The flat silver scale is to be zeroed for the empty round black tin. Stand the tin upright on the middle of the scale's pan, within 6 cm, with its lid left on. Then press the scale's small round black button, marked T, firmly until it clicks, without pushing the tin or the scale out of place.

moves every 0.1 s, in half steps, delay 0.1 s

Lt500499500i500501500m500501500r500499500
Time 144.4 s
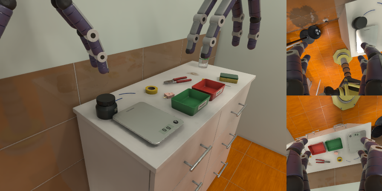C527 R565530399501600500416500446202t529383735i529616735m471616735r471384735e666499370 L447537351500600500584500554202t529617735i529383734m471383734r471617734e428468236

L503500510t500488500i500512500m500512500r500488500e495506511
L508502523500498500500i500512500m500512500r500488500e489514529
L513506537t500490500i500511500m500511500r500489500e494512541
L516508543500498500500t500494500i500511500m500511500r500489500e498510546
L518506547500498500500t500495500i500511500m500511500r500489500e497514551
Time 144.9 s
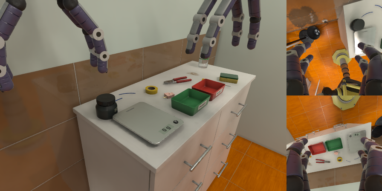C527 R565530399501600500416501446202t529383735i529616735m471616735r471384735e666499370 L449537357500600500583500555181t529603735i529397735m471397735r471603735e427470241

L517506549500496500500t500494500i500511500m500511500r500489500e501512550
L519510552t500493500i500511500m500511500r500489500e509506549
L521512552502496500500t500492500i500511500m500511500r500489500e503514552
L521512552502496500500t500492500i500511500m500511500r500489500e499520552
L519516554502496500500t500492500i500511500m500511500r500489500
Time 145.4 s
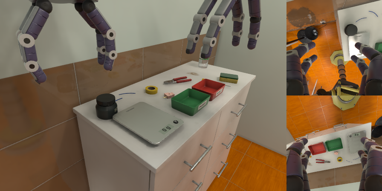C527 R565529399501600500416501446202t529383735i529616735m471616735r471384735e666499370 L454539370500600499581501558151t529592735i529415735m471415735r471585735e429473255

L519518554502496500500t500491500i500510500m500510500r500490500e510510547
L521516552504496500500t500491500i500505500m500505500r500495500e502520548
L519520548504496500500t500491500i500503500m500503500r500497500e500522544
L519524548502496500500t500496500i500501500m500501500r500499500e502522544
L518524545502496500500t500495500i500514500m500514500r500486500e498526542
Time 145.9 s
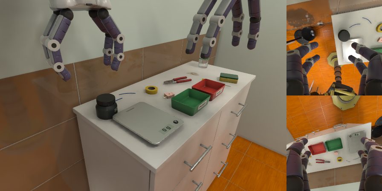C527 R565530399501600500416501446202t529383735i529616735m471616735r471384735e666499370 L459544384500600499579501562127t529578735i529426735m471426735r471574735e431477270

L516526541502496500500i500501500m500501500r500499500e498526538
L511530537502496500500t500494500i500506500m500506500r500494500
L513530535502496500500t500498500i500494500m500494500r500506500e502518526
L513530529502496500500e492528527
L508532525502496500500e488530523
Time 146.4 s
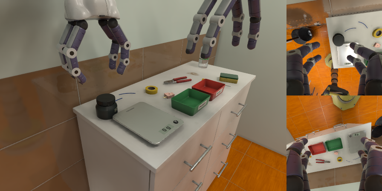C527 R565530399501600500416501446202t529383735i529616735m471616735r471384735e666499370 L464551394500600499576501565117t529572735i529430735m471430735r471570735e433483281

L506532522502496500500e494520517
L508532519502496500500
L507530515
L505532512502498500500
L503530508
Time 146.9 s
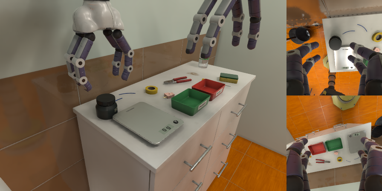C527 R565530399501600500416500446202t529383735i529616735m471616735r471384735e666499370 L466560399499600500574501567120t529573735i529428735m471428735r471572735e433488287

L503526506502498498500
L500524504
L500524502
L500516500
hold
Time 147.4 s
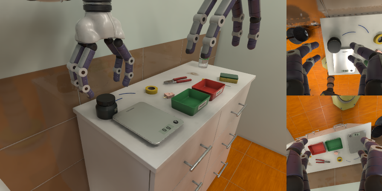C527 R565530399500600500416500446202t529383735i529616735m471616735r471384735e666499370 L466567400500600500573500568120t529573735i529427735m471427735r471572735e432490288

hold
L500500500
Lt500499500i500501500m500501500r500499500
L500506500t500489500i500512500m500512500r500488500
L500512500
L500520500t500489500i500511500m500511500r500489500
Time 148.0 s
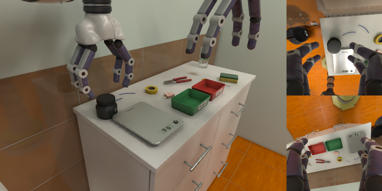C527 R565530399500600500416500446202t529383735i529616735m471616735r471384735e666499370 L466567400500600500573500568114t529570735i529430735m471430735r471570735e431490288

L500526498t500497499i500504499m500504499r500496499e490512501
L500528498t500492499i500511499m500511499r500489499e490514501
L500530500t500497500i500505500m500505500r500495500e492512501
L500530502t500492499i500511499m500511499r500489499e492512503
L500530500t500503500i500496500m500496500r500505500
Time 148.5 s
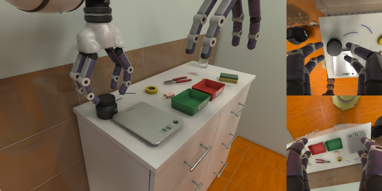C527 R565530399500600500416500446202t529383735i529616735m471616735r471384735e666499370 L466574400500600500573500568085t529556734i529446734m471446734r471554734e429492288

L500532498
L500534498i500493501r500507501
L500532500
L500528500
L500524500
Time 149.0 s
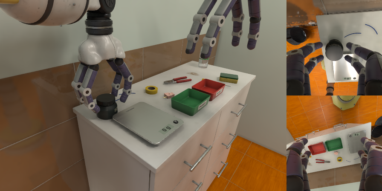C527 R565530399500600500416500446202t529383735i529616735m471616735r471384735e666499370 L466583400500600500573500568091t529559734i529442735m471442734r471558735e428495289

L500520500
L500514500
hold
hold
Lt500499501i500501500m500501501r500499500
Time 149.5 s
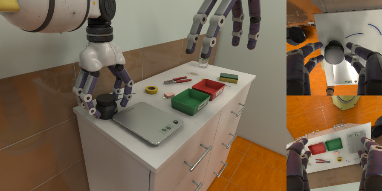C527 R565530399500600500416500446202t529383735i529616735m471616735r471384735e666499370 L466587400500600500573500568091t529559734i529442735m471442734r471559735e427496289

Lt500495501i500505500m500505501r500495500
Lt500495500m500505500
Lt500494500i500505500m500505500r500495500
Lt500494500i500505500m500505500r500495500
Lt500495500i500505500m500505500r500495500
Lt500494500i500505500m500505500r500495500
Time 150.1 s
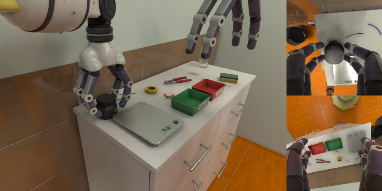C527 R565530399501600500416500446202t529383735i529616735m471616735r471384735e666499370 L466587400500600500573500568076t529550735i529449735m471449735r471552735e427496289

Lt500494500i500505500m500505500r500495500
Lt500494500i500505500m500505500r500494500
Lt500494500i500506500m500505500r500494500
Lt500494500i500506500m500505500r500494500
Lt500500499i500506500m500501500r500494500
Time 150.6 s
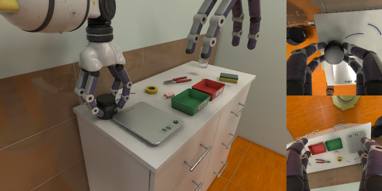C527 R565530399501600500416500446202t529383735i529616735m471616735r471384735e666499370 L466587400500600500573500568060t530542735i529456735m471456735r471544735e427496289

Li500501500r500494500
Lt500497499i500502499m500503499r500498499
Lt500490498i500510497m500511497r500491497
Lt500485497i500518495m500519495r500484495
Lt500484496i500522494m500523494r500480494
